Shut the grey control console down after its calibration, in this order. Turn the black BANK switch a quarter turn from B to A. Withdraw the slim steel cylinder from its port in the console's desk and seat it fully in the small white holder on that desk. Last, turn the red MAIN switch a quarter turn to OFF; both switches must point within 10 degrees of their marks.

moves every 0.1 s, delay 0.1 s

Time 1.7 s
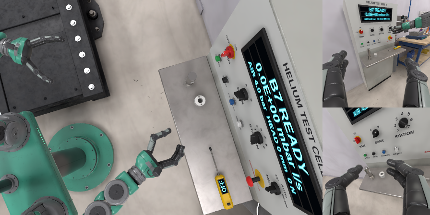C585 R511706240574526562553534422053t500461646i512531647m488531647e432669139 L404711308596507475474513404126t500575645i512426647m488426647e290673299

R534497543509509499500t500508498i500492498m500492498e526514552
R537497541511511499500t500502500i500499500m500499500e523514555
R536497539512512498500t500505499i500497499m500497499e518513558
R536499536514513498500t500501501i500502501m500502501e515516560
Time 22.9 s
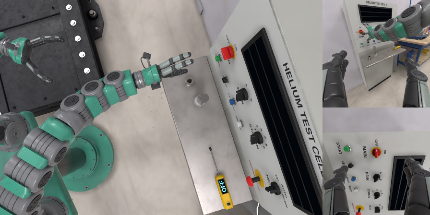C585 R519704301595500530499400504126t500425645i512574646m488574647e417675236 L404711308596507475474513404126t500575645i512426647m488426647e290673299

hold
hold
hold
hold
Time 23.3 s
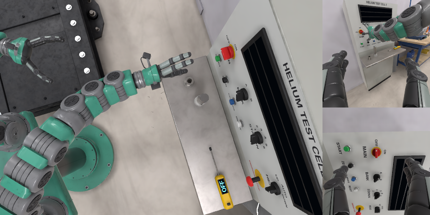C585 R519704301595500530499400503126t500425645i512574647m488574647e417675236 L404711308596507475474513404126t500575645i512426647m488426647e290673299

hold
hold
hold
hold
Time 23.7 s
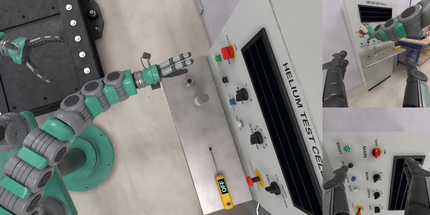C585 R519704301595500530499400503126t500425645i512574647m488574647e417675236 L404711308596507475474513404126t500575645i512426647m488426647e290673299

done
